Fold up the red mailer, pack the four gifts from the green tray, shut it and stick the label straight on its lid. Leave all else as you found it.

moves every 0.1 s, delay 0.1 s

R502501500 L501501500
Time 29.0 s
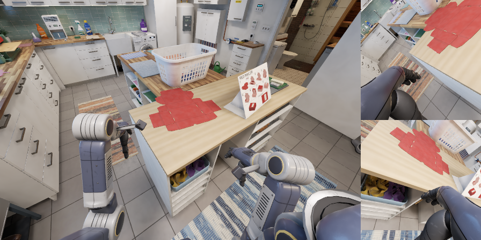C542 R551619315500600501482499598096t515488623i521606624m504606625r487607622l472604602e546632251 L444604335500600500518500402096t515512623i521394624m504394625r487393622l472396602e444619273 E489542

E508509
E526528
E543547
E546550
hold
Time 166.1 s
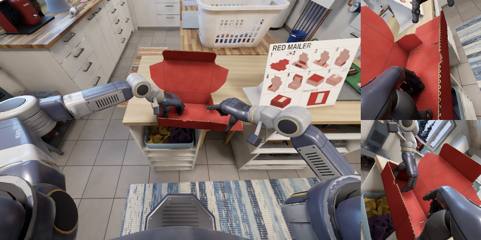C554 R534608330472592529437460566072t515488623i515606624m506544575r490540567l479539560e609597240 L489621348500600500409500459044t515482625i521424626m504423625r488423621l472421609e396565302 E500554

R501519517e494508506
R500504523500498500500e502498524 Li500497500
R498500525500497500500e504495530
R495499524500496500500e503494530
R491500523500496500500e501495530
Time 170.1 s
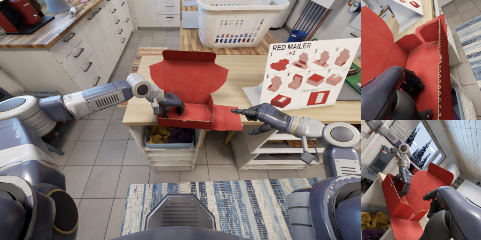C554 R557600320450578537436438545072t515488623i515606624m506544575r490540566l479539560e592611225 L489621348500600500409500459044t515483625i520424626m504423625r488423621l472421609e396565302 E500554

R514525492501498503500e450536518
R516535492501498504500e455526517 Li500497500
R518546492502497505500e462518514
R517552494503497505500e470513514 Li501497500
R513553497502497504500e477509516
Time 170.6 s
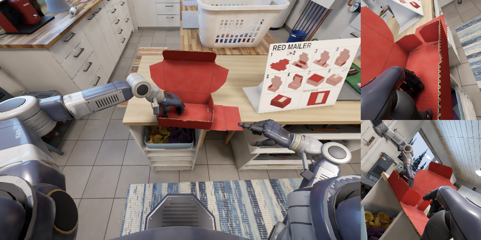C554 R567622316441570540441429539072t515488623i515606624m506544575r490540566l479539560e568624233 L489621348500600500409500459044t515483625i521424625m504423625r488423621l472421609e396565302 E500554

R504553501501498503500e481506516
R497551505e485504513
R494534511e495502509
R494513516 Li500497500
R494502518
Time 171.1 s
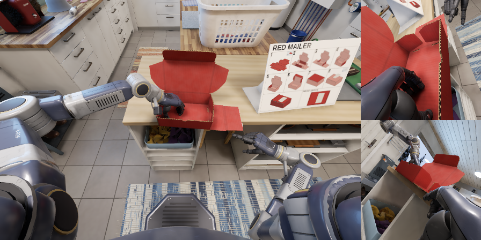C554 R565639321439569539442428537072t515488623i515606624m506544575r490540566l479539560e563626239 L489621348500600500409500459044t515483625i521424625m504423625r488423621l472421609e396565302 E500554

R494499518
R496491512500499500500 Lt502501500
R498482505500497501500
R498477502501496501500
R498477503502495502500e518494503
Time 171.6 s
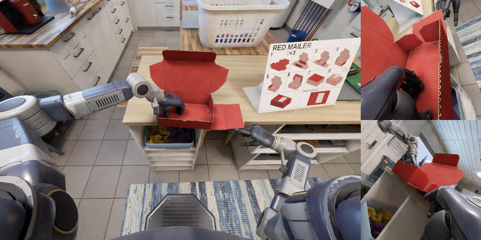C554 R564631326437568537441427534071t515488623i515605624m506544575r490540566l479539560e569625241 L489621348500600500409500459044t515483624i521423625m504423625r488423621l472421609e396565302 E500554

R495478503501493503500e520493503
R493479503501493503500e517494506
R490479503502493502500i500503499e513496507
R488481504501494502500e510496507 Li500497501
R491489502501496502500
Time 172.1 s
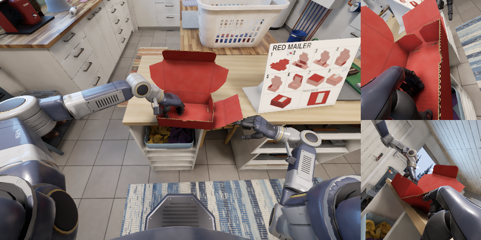C554 R559620328430565530440424526070t515488623i515603624m506544575r490540566l479539560e577622244 L489621348500600500409500459044t515483624i521423625m504424625r488423621l472421609e396565302 E500554

Ri500504498 Lm499500501
R499500500i500505498
Ri501505498
hold
Lm501500500
R500501499i500507497 Lt502500501
hold
Ri500508497
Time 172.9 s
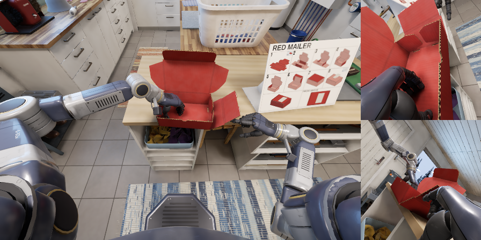C554 R558619328429564530441423524071t515488623i515604624m506544575r490540567l479539560e578622244 L489621348500600500409500459044t515483625i521424626m505424625r488423621l472421609e396565302 E500554

hold
Lm499500500
hold
Lt502500500
Li500497500
Ri501502499
Ri500497501
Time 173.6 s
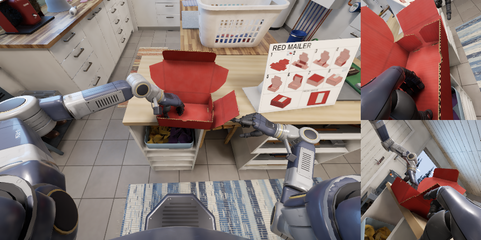C554 R558619328429564530441423524073t515488623i515608623m506544575r490540567l479539560e578622244 L489621348500600500409500459044t515483624i521424625m504424625r488423621l472421609e396565302 E500554

Rm500500501
Ri502498501m499501513r500500504l500500501 Lm501500500
Ri503500500m498512534r499503528l501498515
Ri503501500m498542547r497530551l499512539
Ri503502500m499554536r495562548l494545546
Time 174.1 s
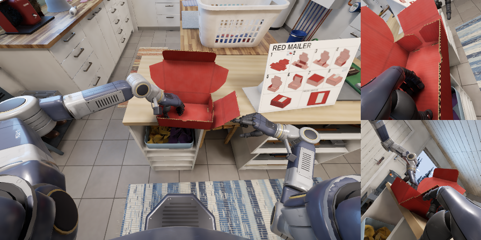C554 R559619328429564530441423524077t515488623i517604624m504555609r489543596l480537578e577622244 L489621348500600500409500459044t515483624i521423625m505424625r488423621l472421609e396565302 E500554

Rm500545516r497563526l492566526 Lm500499500
Ri503502500m500527502r501538505l495550505
Ri503502500m500513500r502515498l499525493
Ri504502500l500509496 Lm499500500
Ri503503499 Lm499500500
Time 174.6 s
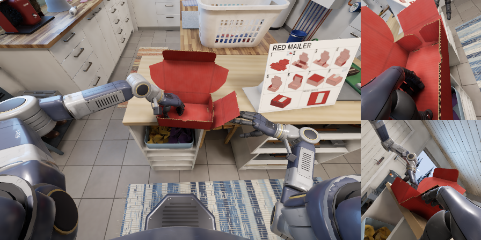C554 R559619328429564530441423525096t515488623i520604625m504605626r488605622l473600604e577622244 L489621348500600500409500459044t515483624i521423625m505423625r488423621l472421609e396565302 E500554

Lt501500500
hold
Ri501503499
hold
hold
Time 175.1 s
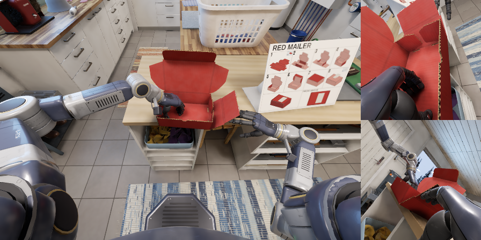C554 R558619328429564530441423525096t515488623i522605624m504606626r488607621l472605602e577622244 L489621348500600500409500459044t515483624i521423625m504423625r488423621l472421609e396565302 E500554

hold
Ri500503499
hold
Lm501500501
Rt500504502i499498501m500498500r500497500l500499501
R496496504t500517502i499489502m500490500r500489500l500493504
R491490509500499500500t500518501i499489501m500488499r500487500l500491505
R488487512500498500500t500512500i500488500m500489499r500487500l500492504 Li500498501
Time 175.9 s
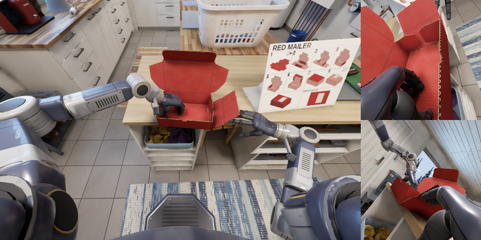C554 R557617330429564529441423524080t515502625i521596626m504597626r488597621l472599605e579621245 L489621348500600500409500459044t515483624i521423625m504424625r488423621l472421609e396565302 E500554

R487486513500497500500t500502500i500491500m500490500r500494500l501490504
R486487513500497500500t500502500i500496500m500495500r500494500l501496502
R486488514500497500500t500503500i500501500m499500500l500495502
R486489514500496500500t500510500i500499500m500501500
R486489513500496500500t501518499i500494500m500498500
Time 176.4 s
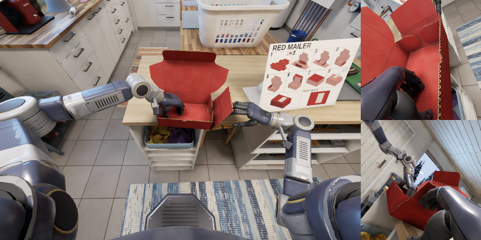C554 R550610337428564525439423521067t515507624i521588626m504589625r488588621l472590609e584618253 L489621348501600501409501459044t515483624i521424626m504424626r488423621l472421609e396565301 E500554

R485489511500496500500t501521498i500491500m500495500 Lm500499500
R483489509500495500500t500493500i500501499m500499500 Li500497500
R482491507500495500500i500505499e508492515 Lt501499501
R481492506500495500500i500508500
R480494505500495500500i500507500
